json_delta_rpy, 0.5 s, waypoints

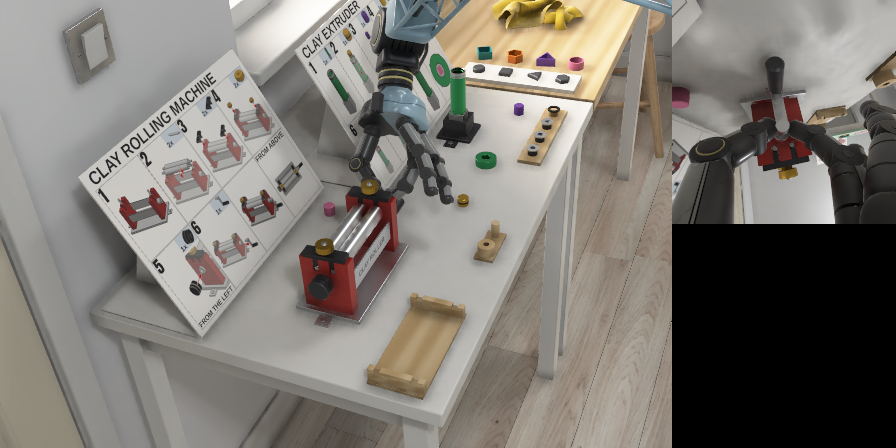R 718 -314 75, 14 72 -67, -89 39 23, 9, tips 0 -19 175, 30 95 176, 0 13 176, -30 95 176. Base. Camera 706 915 917, 7 -80 -59, -100 -1 -9

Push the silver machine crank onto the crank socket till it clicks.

{"arm": {"position": {"x": 6.2, "y": 12.3, "z": 0.3}, "grip": 0.00, "thumb": {"thumb_x": 0.0, "thumb_y": 18.9, "thumb_z": -7.9}, "index": {"index_x": 0.0, "index_y": -0.2, "index_z": 0.1}, "middle": {"middle_x": 0.0, "middle_y": -28.8, "middle_z": -14.8}}}
